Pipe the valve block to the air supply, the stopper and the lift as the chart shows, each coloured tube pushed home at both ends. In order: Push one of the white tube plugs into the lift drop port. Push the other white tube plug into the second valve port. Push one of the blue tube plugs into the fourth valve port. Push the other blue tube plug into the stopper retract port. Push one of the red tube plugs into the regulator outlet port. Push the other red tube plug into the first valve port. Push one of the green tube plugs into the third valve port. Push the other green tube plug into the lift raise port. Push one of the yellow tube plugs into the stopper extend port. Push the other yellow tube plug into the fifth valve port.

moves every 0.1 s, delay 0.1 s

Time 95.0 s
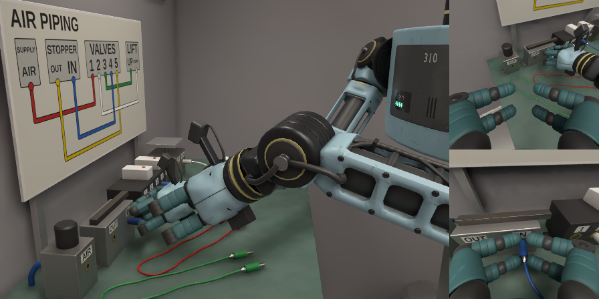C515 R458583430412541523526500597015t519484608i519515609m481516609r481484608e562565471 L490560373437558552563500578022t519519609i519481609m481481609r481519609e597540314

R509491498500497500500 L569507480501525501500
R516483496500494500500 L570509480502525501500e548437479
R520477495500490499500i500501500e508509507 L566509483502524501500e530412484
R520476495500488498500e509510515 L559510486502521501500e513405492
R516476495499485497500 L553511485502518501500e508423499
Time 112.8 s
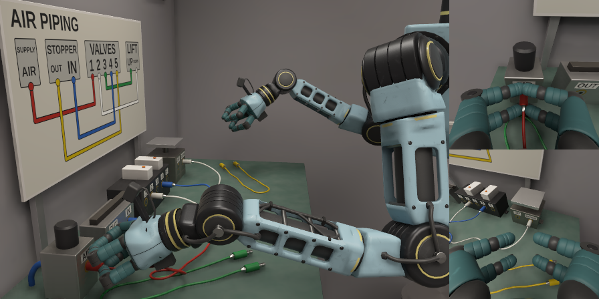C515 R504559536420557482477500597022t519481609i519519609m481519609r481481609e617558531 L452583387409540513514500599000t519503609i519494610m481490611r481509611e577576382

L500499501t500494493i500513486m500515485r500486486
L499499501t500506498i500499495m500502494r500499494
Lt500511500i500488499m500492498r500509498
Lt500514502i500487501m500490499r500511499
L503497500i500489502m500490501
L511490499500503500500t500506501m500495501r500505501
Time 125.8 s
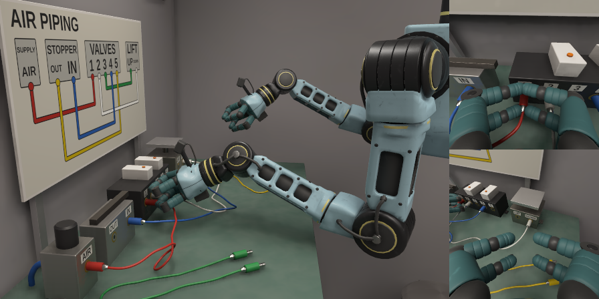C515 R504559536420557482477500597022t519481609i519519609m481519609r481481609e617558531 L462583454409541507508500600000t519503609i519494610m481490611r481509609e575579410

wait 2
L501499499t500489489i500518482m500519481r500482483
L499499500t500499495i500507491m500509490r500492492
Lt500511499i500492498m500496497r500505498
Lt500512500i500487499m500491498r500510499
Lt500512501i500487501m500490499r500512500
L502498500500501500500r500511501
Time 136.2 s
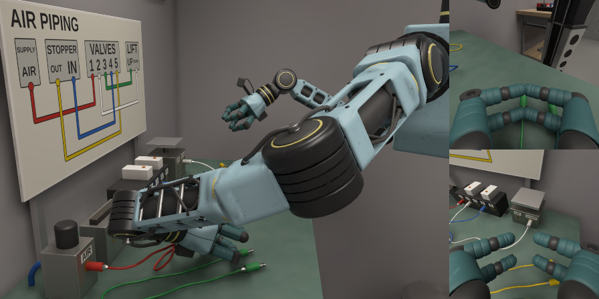C515 R504559536420557482477500597022t519481609i519519609m481519609r481481609e617558531 L511587415579541546551500414000t519506607i519495607m481494606r481505606e529535355

L508465543502469498500i500509493
L509470551502464498500t500495497i500507495m500507496r500493496
L508475554502461498500t500499499i500503498m500502499r500498499
L506480554502460499500t500501501i500499501m500498501r500502501e549527487
L502483553503460499500t500502500i500499500e546526492
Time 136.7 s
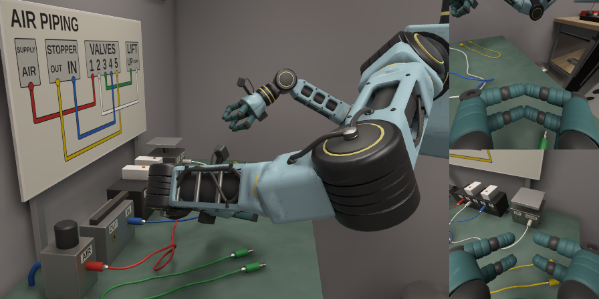C515 R504559536420557482477500597022t519481609i519519609m481519609r481481609e617558531 L514575435551539577584499445000t519506608i519494608m481494607r481506608e544536345

L497485550503459500500t500501500
L492488548503459500500
L487490544502459500500t500498499i500502498m500502498r500498498
L482493540501460501500t500495497i500507495m500507495r500493495e505499497
L480494535501462501500t500493495i500510492m500510492r500490492e493494499
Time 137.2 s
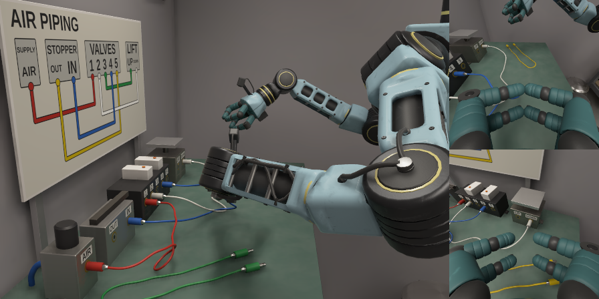C515 R504559536420557482477500597022t519481609i519519609m481519609r481481609e617558531 L510572453506539592600499494000t519506608i519494607m481494607r481506607e554540344

L480495531501466501500t500497497i500506496m500505496r500495496e486497503
L482495529502469501500t500501500i500500499m500500501r500501500e497522513
L482495531502468502500t500502501i500498501m500498501r500502501e520563535
L481495535502464502500m500498501r500502501e543595563
L481495538501461501500
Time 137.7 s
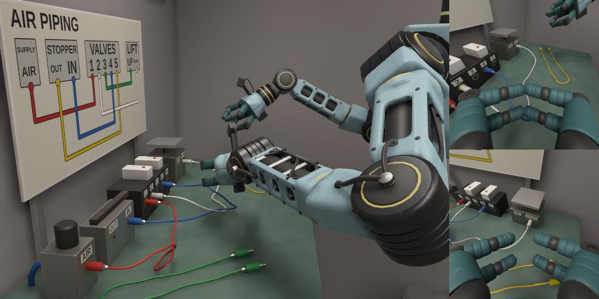C515 R504559536420557482477500597022t519481609i519519609m481519609r481481609e617558531 L501572465467539586593500536000t519508608i519493607m481493607r481508607e556552350

L483494538501459501500t500498499i500503498m500502498r500497498
L487495534500459500500t500495496i500507494m500507494r500492494
L487497527500459500500t500493495i500510492m500510492r500490492
L485499517500459499500t500496497i500506495m500506496r500494496e553524604
L479502508500459499500t500500501i500501500m500501500r500499500e543510594
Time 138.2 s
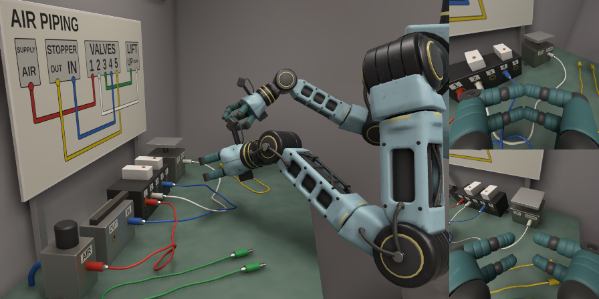C515 R504559536420557482477500597022t519481609i519519609m481519609r481481609e617558531 L493572475429539558563500577000t519506607i519495606m481494606r481505606e578578388

L472508498499461499500t500502502i500497502m500498502r500503502e524502577
L465513492499465499500t500502501m500498501e504500558
L464519490499471499500e491499541
L466522492500478500500t500499498i500502498m500502498r500498498e480501524
L473522495t500495496i500508494m500507495r500492494e477502509
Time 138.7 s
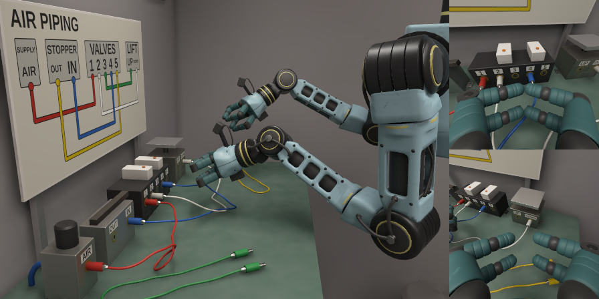C515 R504559536420557482477500597022t519481609i519519609m481519609r481481609e617558531 L481578473412541523525500597000t519508608i519493607m481492607r481508607e582579410

L480519498t500493495i500511492m500510493r500490492e479502502
L488513499500497500500t500499503i500501503m500501503r500499503e486501500
Lt500499503i500501503m500501503r500499503
L498503500t500498502m500502503
Lt500496499i500504500m500504500r500496500
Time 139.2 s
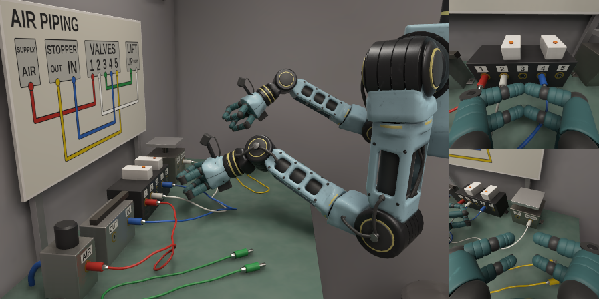C515 R504559536420557482477500597022t519481609i519519609m481519609r481481609e617558531 L475583472410541517519500598000t519507610i519494610m481494610r481507610e577579410

Lt500495499i500505499m500505499r500495499
Lt500494499m500506499r500494499
Lt500497497i500505496m500505496r500495496
Lt500493494i500510492m500510492r500490492
Lt500490491i500515487m500514487r500485487
Li500515487m500515487r500485487
L500499499t500490492i500515488
hold
Lm500514488
hold
hold
hold
L501500499
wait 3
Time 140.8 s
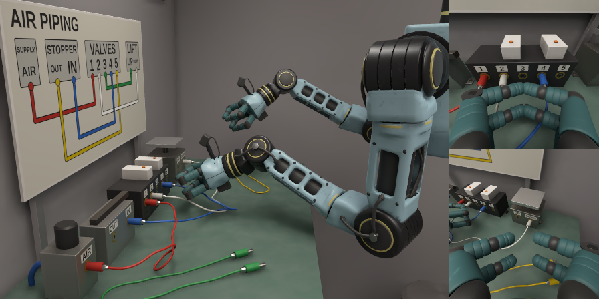C515 R504559536420557482477500597022t519481609i519519609m481519609r481481609e617558531 L475583472410541517519500598000t519505610i519495610m481495610r481505610e577579410

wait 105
L508491498500503500500t500491492i500514488m500513488r500487488
L515483496500507500500t500498495i500506493m500506493r500494493
L522476491500515499500t500508498i500494497m500493497r500507497
L525474485500522499500t500513499i500487499m500486499r500513499e496500451
L524477479499529498500t500512501i500487501r500513500e486496432
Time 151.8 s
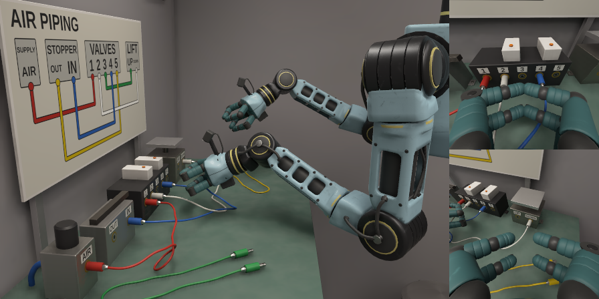C515 R504559536420557482477500597022t519481609i519519609m481519609r481481609e617558531 L479579471412542524527500596000t519509608i519493608m481492608r481508608e578580403

L521483475499533497500e476488417
L518488473498536497500
L515492472498538497500
L514494472497538497500
L513495471497538496500
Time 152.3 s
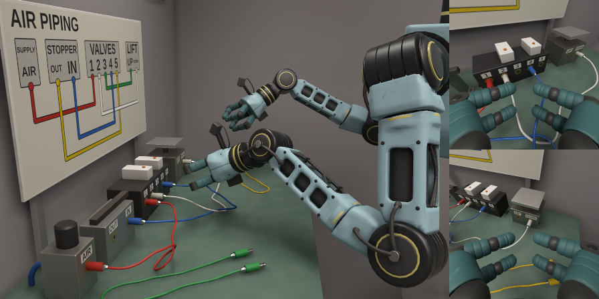C515 R504559536420557482477500597022t519481609i519519609m481519609r481481609e617558531 L486574462432545557565501576021t519519609i519482609m481481609r481519609e568571369

L513496470497538497500
L513496470497538497500e459412431
L512496470497537498500e472430454
L511496470498537498500e485457475
L511496469500537499500
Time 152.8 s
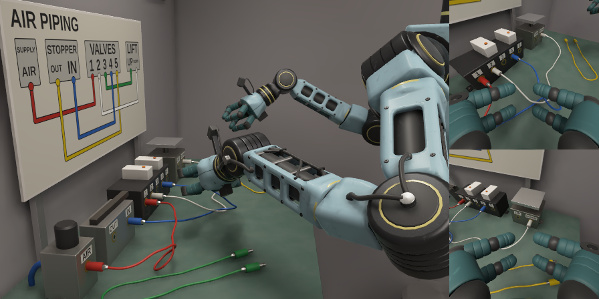C515 R504559536420557482477500597022t519481609i519519609m481519609r481481609e617558531 L492574451469552580593501536021t519519609i519481609m481481609r481519609e556544345

L512497468502538500500
L513498467503538500500
L513499466504538500500
L513500465505538499500
L513502465505538499500
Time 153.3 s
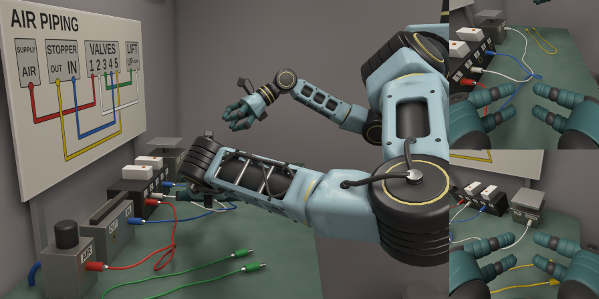C515 R504559536420557482477500597022t519481609i519519609m481519609r481481609e617558531 L497575438510551585599500489021t519519609i519481609m481481609r481519609e553544346

L512503464505538498500
L512504464505538498500e464486508
L512504463504537498500e459479509
L512506463504537497500e459475510
L512508466503535497500e460476513
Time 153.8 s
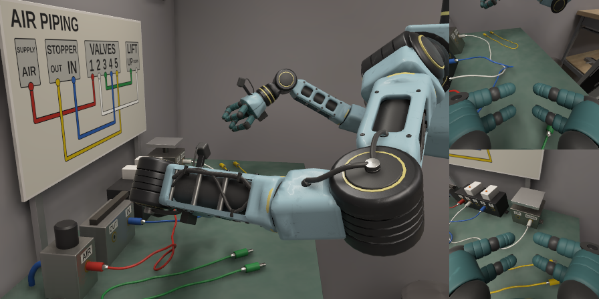C515 R504559536420557482477500597022t519481609i519519609m481519609r481481609e617558531 L503576425550545574582500443021t519519609i519481609m481481609r481519609e541540349

L512511469502533497500
L512514475501530498500
L512517481501526499500e474496518
L511518489500520499500
L510518494500515500500
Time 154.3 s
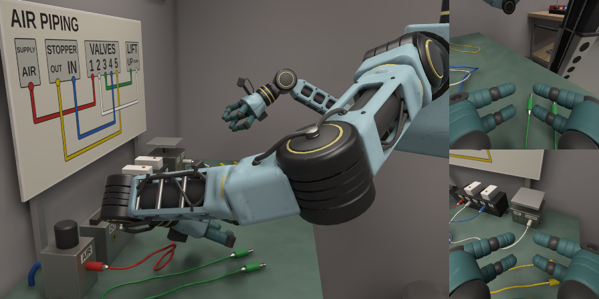C515 R504559536420557482478500597022t519481609i519519609m481519609r481481609e617558531 L508582414577541549553500415021t519519609i519481609m481481609r481519609e530536355

L508514498
Le495503506
L504504500499502500500
hold
hold
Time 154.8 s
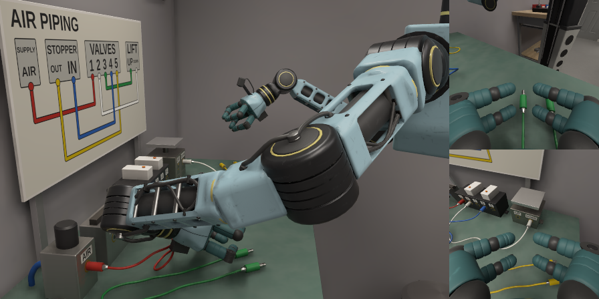C515 R504559536420557482477500597022t519481609i519519609m481519609r481481609e617558531 L510586413582541540544500410021t519519609i519481609m481481609r481519609e528537357

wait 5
L502499501
hold
hold
L502499500
hold
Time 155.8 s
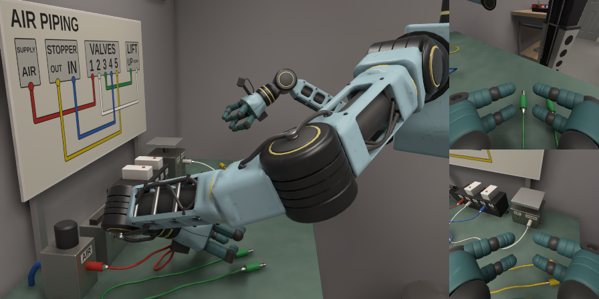C515 R504559536420557482477500597022t519481609i519519609m481519609r481481609e617558531 L510586413582541540544499410021t519519609i519481609m481481609r481519609e528537357

hold
L504504502t500497500i500503500m500504500r500496500
L507510504501499501500t500497498i500504498m500504498r500496498
L508515504t500497500i500503500m500503500r500497500
L507516504t500497499i500504498m500504498r500496498
L505514502500499500500t500501501i500500501m500500501r500500501
L503511501t500500501m500500501r500500501
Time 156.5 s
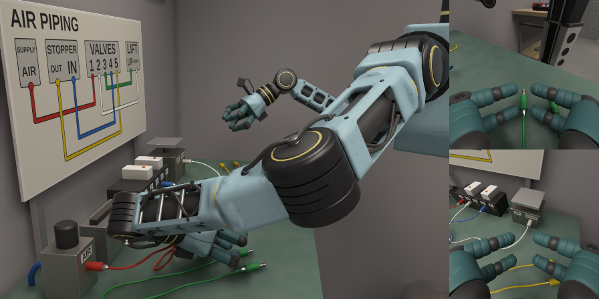C515 R504559536420557482477500597022t519481609i519519609m481519609r481481609e617558531 L512591415582541541545500411013t519515608i519485608m481485608r481515608e529540358

Li500499501
hold
hold
hold
hold
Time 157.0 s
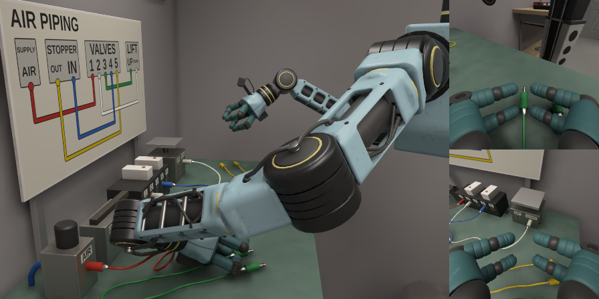C515 R504559536420557482477500597022t519481609i519519609m481519609r481481609e617558531 L512593415581541541545500411014t519515610i519485609m481485609r481515609e529541358

L501500500t500495499i500505500m500505500r500495500
L501499500
Lt500495500i500505500m500505500
Lt500495500i500505500m500505500r500495500
Lt500495500i500505500m500505500r500495499
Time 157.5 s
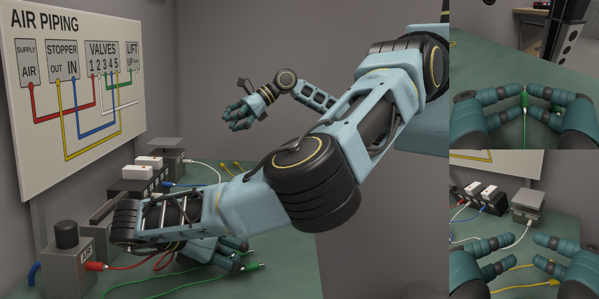C515 R504559536420557482477500597022t519481609i519519609m481519609r481481609e617558531 L512593415581541541545500411003t519509609i519490609m481490609r481512610e529541358

Lt500495500i500505500m500505500r500494499
Lt500495500i500505500m500503500r500497499
Lt500495500i500505500m500500499r500499499
Lt500494499i500506499m500500499
Li500507498
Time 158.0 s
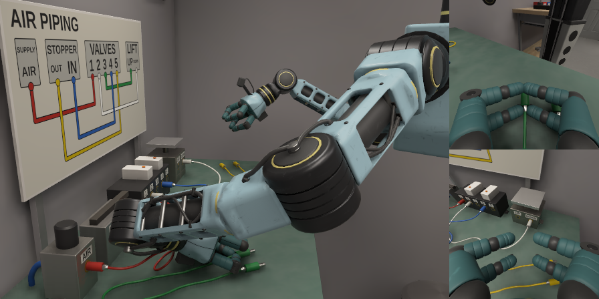C515 R504559536420557482477500597022t519481609i519519609m481519609r481481609e617558531 L512593415581541541545500411000t519505611i519493612m481491610r481511610e529541358

Lt500497496i500505495m500505497r500495497
Lt500494494i500510491m500509494r500491494
Lt500491492i500514487m500513491r500486491
Lt500490492i500515487m500514489r500485489
hold
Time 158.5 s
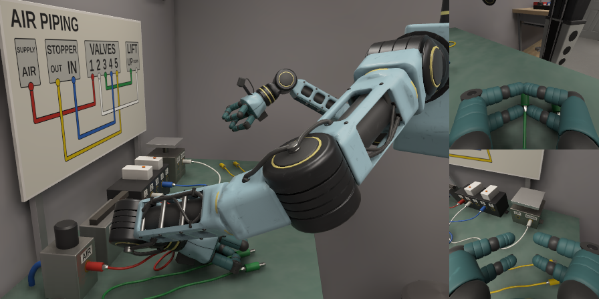C515 R504559536420557482477500597022t519481609i519519609m481519609r481481609e617558531 L512592415581541541545500411000t519504610i519494610m481492610r481511610e529541358

hold
L502491501500497500500
L502481502500494500500
L502470508500487500500
L504463517501481500500
L506462531501474499500
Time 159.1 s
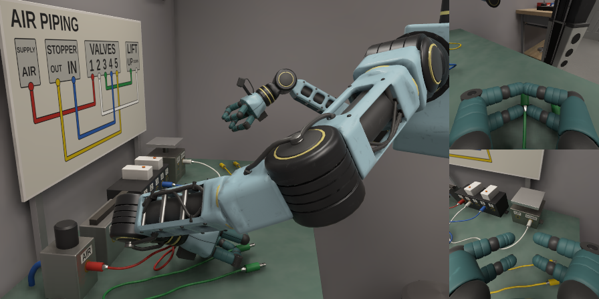C515 R504559536420557482477500597022t519481609i519519609m481519609r481481609e617558531 L512587416578541547552500415000t519504610i519494610m481492610r481511610e531534353

L508464543502468498500
L508469551502464498500
L508474554503461498500
L505479554503460498500e548527488
L501482552503460499500
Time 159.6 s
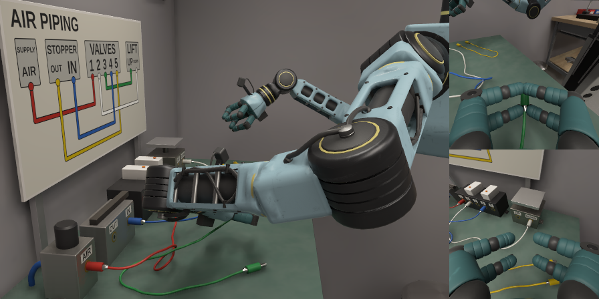C515 R504559536420557482477500597022t519481609i519519609m481519609r481481609e617558531 L514576434553539575582500443000t519504610i519494610m481491610r481511610e545536345

L496485549503459499500
L491487546502459500500
L486490543502459500500e518505497
L481493539501460501500e506502499
L479495535501462501500e493499502
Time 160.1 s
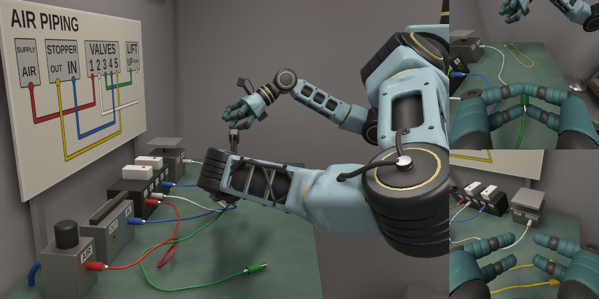C515 R504559536420557482477500597022t519481609i519519609m481519609r481481609e617558531 L510572452509539592600499491000t519504610i519494610m481491610r481511610e554540343

L479495532501465501500e491508507
L481494531502467501500
L480493534502465502500
L481494537502462502500
L482495539501459501500
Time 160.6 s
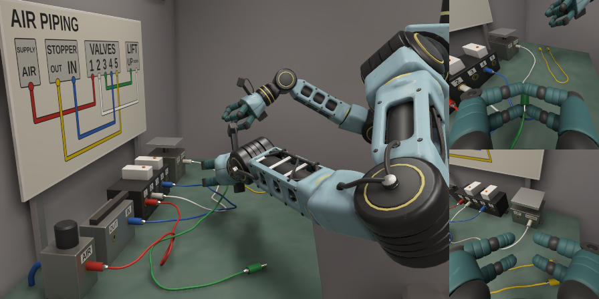C515 R504559536420558482477500597022t519481609i519519609m481519609r481481609e617558531 L501572464468539586594500535000t519504610i519494610m481491610r481510610e559557353

L485495537501458500500m500515488e561578611
L487496531501459499500
L487497522500459499500
L483500513500459499500e546516596
L478504504499460499500e530506582
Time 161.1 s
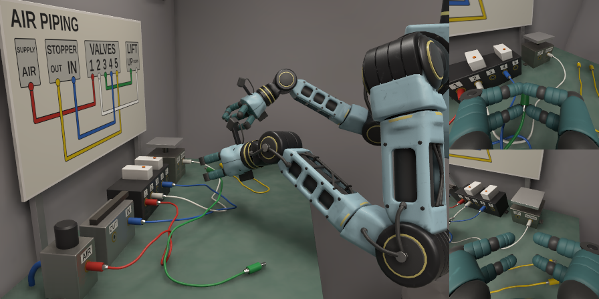C515 R504559536420557482477500597022t519481609i519519609m481519609r481481609e617558531 L494572475429539559564500577000t519504610i519494610m481491611r481510610e581578392

L470508496499462499500e509501564
L466513491499466500500e493500548
L464519491500472500500e480501531
L468522493500479500500e477501521
L474522496500487500500
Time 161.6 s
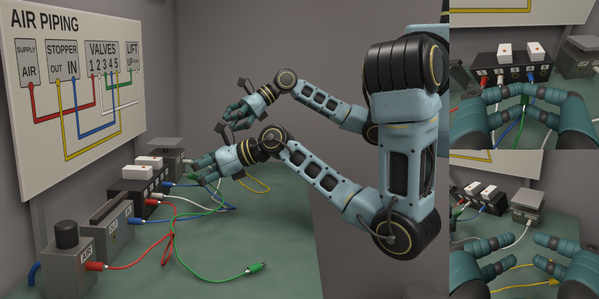C515 R504559536420557482477500597022t519481609i519519609m481519609r481481609e617558531 L481577473411541522524500597000t519504610i519494610m481491611r481510610e580579409

L482518498
L489512499
L495506500
hold
hold
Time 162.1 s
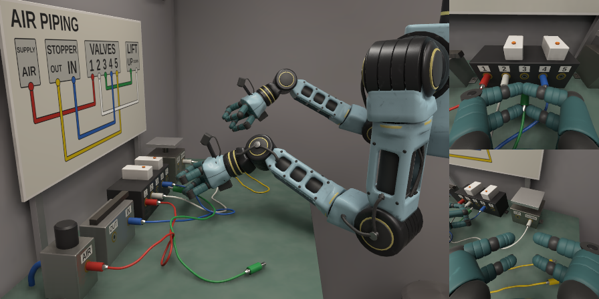C515 R504559536420557482477500597022t519481609i519519609m481519609r481481609e617558531 L475583472410541514515500599000t519504610i519494610m481491611r481510610e577579411

hold
hold
hold
hold
L500499499
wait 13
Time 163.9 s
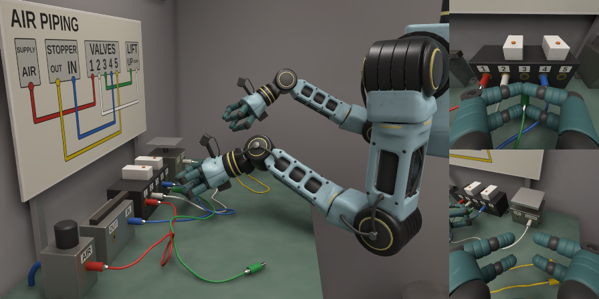C515 R504559536420557482477500597022t519481609i519519609m481519609r481481609e617558531 L475583472410541514516500599000t519504610i519494610m481491611r481510610e577579411

hold
hold
hold
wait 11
L500500500
L497500500500497500500t500488489i500519482m500519481r500482483
